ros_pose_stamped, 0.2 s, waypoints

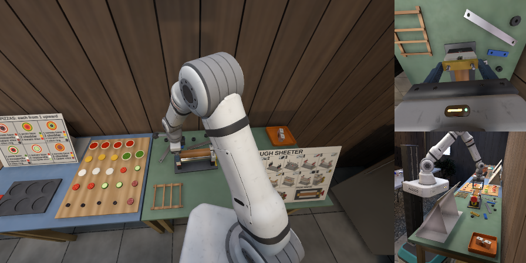R 402 355 134, 0 0 -100, 95 32 0, 84. Base. Camera 0 166 810, 64 13 -76, 20 -98 0
pose: {position: {x: 0.4019, y: 0.3549, z: 0.1342}, orientation: {x: -0.585, y: -0.811, z: -0.001, w: 0.001}}
gripper: {position: 0.0838}
base: {forward: 0.0000, left: 0.0000, turn_left: 0.000}

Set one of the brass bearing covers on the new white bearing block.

pose: {position: {x: 0.4020, y: 0.3549, z: 0.1290}, orientation: {x: -0.585, y: -0.811, z: -0.001, w: 0.000}}
gripper: {position: 0.0738}
base: {forward: 0.0001, left: 0.0000, turn_left: 0.000}
